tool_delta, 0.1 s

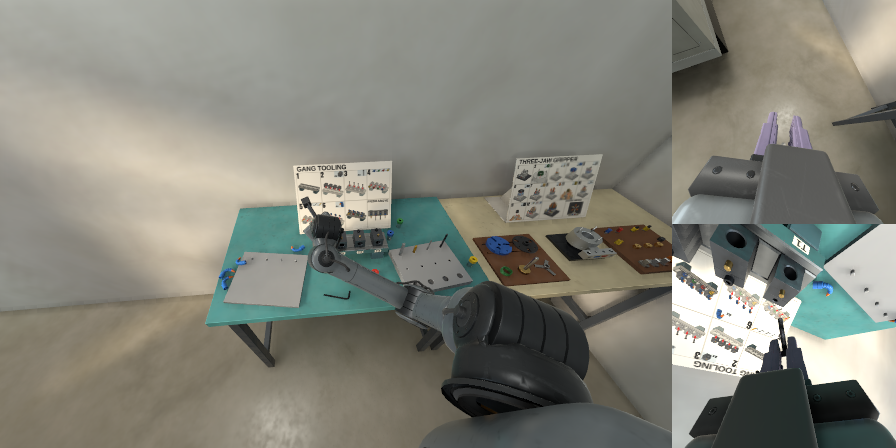R -74 583 548, -23 68 69, -73 35 -59, 12. L -460 572 -189, -59 79 15, 39 12 91, 20. Base. Head -65 46. Camera 1632, 0 72 69, 100 0 0

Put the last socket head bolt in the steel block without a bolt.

R501482500499496531488 L501500500 B500500500
